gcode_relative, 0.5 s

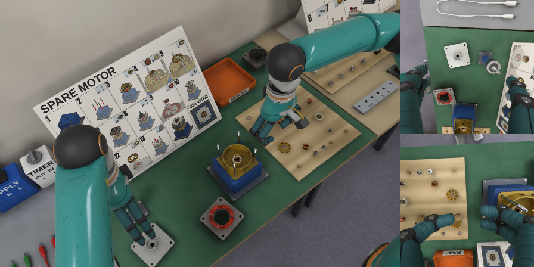R 480 -147 112, -1 0 -100, 24 97 0, 36, tips 0 -27 129, 12 26 131, -12 26 131. L 597 223 172, 0 0 -100, 97 -26 -1, 126, tips 0 75 146, 12 -74 147, -12 -74 146. Base. Camera 277 262 778, 44 -36 -82, -75 -65 -11

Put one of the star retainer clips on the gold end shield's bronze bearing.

T1 G91 G1 X-16.6 Y-38.2 Z-75.4 A0.1 B-0.3 C0.0 S36.0
